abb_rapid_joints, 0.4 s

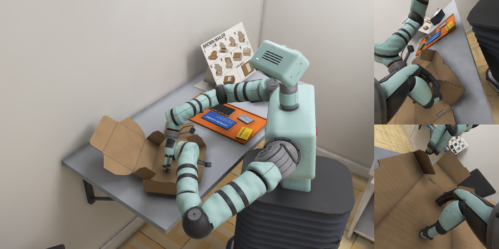R joints 66 35 -57 92 100 -71 -7, 487 11 14, 1 1 -100, 7 100 1, 70, tips 13 -2 104, 17 81 105, 4 80 105. L joints 58 61 -51 129 97 -70 15, 382 88 68, 0 0 -100, -19 98 0, 0, tips 12 -36 90, 16 -42 91, 6 -38 52. Torso joints 204. Base. Camera 133 1171 1098, 19 -79 -59, -97 -24 0
T_ROB_R: MoveAbsJ [66.4,34.9,-56.7,91.7,100.3,-70.5,-7.1], vmax, fine, tool0;
T_ROB_R: g_MoveTo 69.7;
T_ROB_R: Set_thumb [12.8,-1.8,104.3];
T_ROB_R: Set_index [17.3,80.9,105.1];
T_ROB_R: Set_middle [3.9,80.1,105.0];
T_ROB_L: MoveAbsJ [57.8,61.2,-50.9,129.2,97.4,-70.0,14.9], vmax, fine, tool0;
T_ROB_L: g_MoveTo 0.0;
T_ROB_L: Set_thumb [12.3,-35.8,89.7];
T_ROB_L: Set_index [16.3,-42.0,91.3];
T_ROB_L: Set_middle [5.6,-37.5,52.4];
Set_torso [204.2];
Set_base [0.0,0.0,0.0];

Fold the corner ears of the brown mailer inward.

T_ROB_R: MoveAbsJ [65.9,34.3,-57.2,90.6,100.0,-70.5,-7.7], vmax, fine, tool0;
T_ROB_R: g_MoveTo 73.6;
T_ROB_R: Set_thumb [13.8,-1.4,104.7];
T_ROB_R: Set_index [17.3,81.1,105.0];
T_ROB_R: Set_middle [3.7,86.5,106.0];
T_ROB_L: MoveAbsJ [55.5,67.6,-48.9,137.4,97.9,-68.6,17.5], vmax, fine, tool0;
T_ROB_L: g_MoveTo 0.3;
T_ROB_L: Set_thumb [17.3,-49.5,81.2];
T_ROB_L: Set_index [19.5,-29.0,81.8];
T_ROB_L: Set_middle [5.5,-37.6,53.1];
